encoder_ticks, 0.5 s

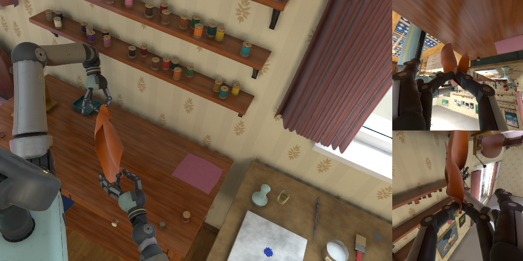R joints 80 20 -111 119 23 -1 -20, 335 252 1057, -9 99 8, -100 -9 0, 0, tips 0 -6 145, 23 78 145, 0 6 149, -23 78 145. L joints -1 126 -51 78 -13 94 -63, 311 607 1054, 8 -75 -66, 100 9 2, 0, tips 0 5 144, 23 -78 145, 0 -13 145, -23 -78 145. Torso joints 677. Camera 225 -409 2016, 33 61 -72, 93 -33 15
2955,2271,783,3402,2304,2037,1815,0,0,-6,145,23,78,145,0,6,149,-23,78,145,2036,3484,1462,2939,1899,3122,1333,0,0,5,144,23,-78,145,0,-13,145,-23,-78,145,677

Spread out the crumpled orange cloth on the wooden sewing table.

2953,2222,770,3394,2291,1985,1807,0,0,6,140,23,78,145,0,-16,138,-23,78,145,1975,3607,1450,3075,1925,2867,1295,0,0,-5,139,23,-78,145,0,0,140,-23,-78,145,678
